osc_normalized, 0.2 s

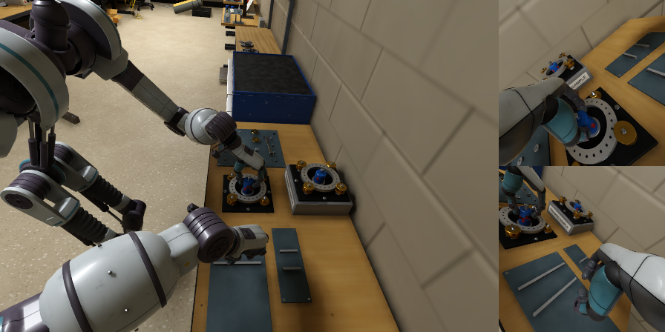R 607 -365 903, -1 1 -100, 91 42 -1, 10, tips 24 37 133, 26 79 135, 8 54 93. L 634 -36 872, -1 2 -100, -99 13 1, 32, tips 21 -32 153, 33 -84 154, 9 -84 154. Base. Camera 548 -707 1554, 9 74 -66, 100 -5 8

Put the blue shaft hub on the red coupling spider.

[0.000, 0.000, 0.000, 0.000, 0.000, 0.000, 0.84, 0.000, 0.000, 0.000, 0.000, 0.000, 0.000, 0.000, 0.000, 0.000, -0.004, 0.001, -0.017, 0.012, -0.005, -0.511, 0.71, 0.000, 0.000, 0.000, 0.000, 0.000, 0.000, 0.000, 0.000, 0.000, 0.000, 0.000, 0.000]
